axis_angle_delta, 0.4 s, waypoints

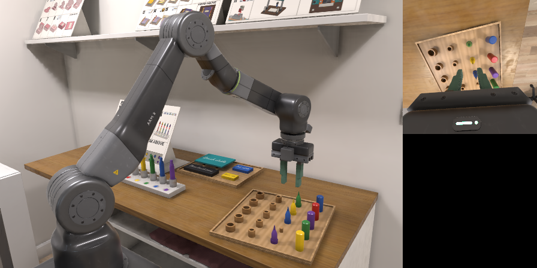R 602 -237 117, 0 0 -100, 0 -100 0, 34. Base. Camera -268 -615 529, 74 61 -27, 63 -78 -4

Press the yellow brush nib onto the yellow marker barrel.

position: 0.1 -1.4 -5.4; rotation: -0.69 0.24 -0.69 0.3
base: 0.0 0.0 0.0
